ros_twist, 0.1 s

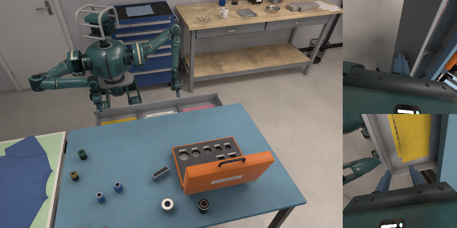R 311 -93 842, 0 0 -100, 100 -1 0, 50. L 234 464 736, 64 0 -77, 77 -1 64, 0. Base. Camera 1543 154 1857, -71 14 -69, 21 98 -3

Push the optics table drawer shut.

right_twist: {linear: {x: 0.000, y: 0.000, z: 0.000}, angular: {x: 0.00, y: 0.00, z: 0.00}}
right_gripper: {position: 0.049}
left_twist: {linear: {x: 0.079, y: 0.009, z: -0.005}, angular: {x: 0.00, y: 0.00, z: 0.00}}
left_gripper: {position: 0.000}
cmd_vel: {linear: {x: 0.000, y: 0.000}, angular: {z: 0.00}}
